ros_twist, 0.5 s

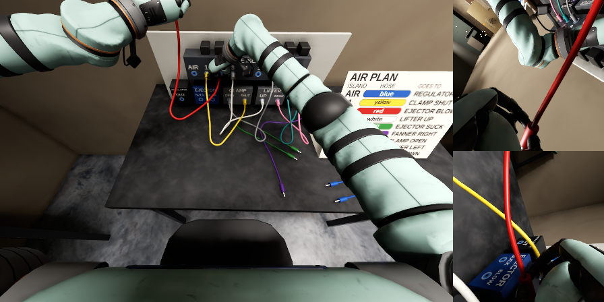R 661 30 173, 45 -5 -89, -3 100 -7, 3, tips 16 27 90, 15 48 92, 6 38 53. L 594 119 416, 99 -7 8, 8 99 -10, 3, tips 15 -27 90, 16 -48 91, 6 -38 53. Base. Head 0 52. Camera 123 1 522, 53 0 -85, 0 -100 0

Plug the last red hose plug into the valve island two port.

right_twist: {linear: {x: 0.001, y: -0.001, z: -0.001}, angular: {x: 0.00, y: 0.00, z: 0.00}}
right_gripper: {position: 0.000}
right_thumb: {thumb_x: -0.001, thumb_y: 0.010, thumb_z: -0.004}
right_index: {index_x: 0.002, index_y: -0.010, index_z: -0.006}
right_middle: {middle_x: 0.000, middle_y: 0.000, middle_z: 0.000}
left_twist: {linear: {x: 0.001, y: 0.000, z: 0.000}, angular: {x: 0.00, y: 0.00, z: 0.00}}
left_gripper: {position: 0.000}
left_thumb: {thumb_x: 0.000, thumb_y: 0.000, thumb_z: 0.000}
left_index: {index_x: 0.000, index_y: 0.000, index_z: 0.000}
left_middle: {middle_x: 0.000, middle_y: 0.000, middle_z: 0.000}
cmd_vel: {linear: {x: 0.000, y: 0.000}, angular: {z: 0.000}}
head: {pan: 0.00, tilt: 0.00}
